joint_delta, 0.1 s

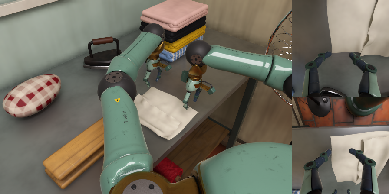R joints 105 13 -88 81 93 -94 -68, 458 20 45, 0 0 -100, -72 69 0, 32, tips 0 -22 97, 0 21 97. L joints 104 17 -86 45 88 -95 -15, 570 131 43, 0 0 -100, -73 69 1, 32, tips 0 21 97, 0 -21 97. Torso joints 200. Camera -78 164 531, 76 -1 -65, -2 -100 -1

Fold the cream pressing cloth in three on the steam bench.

R500499500499500500498501t500500500i500500500 L500503500504500501500499t500500500i500500499
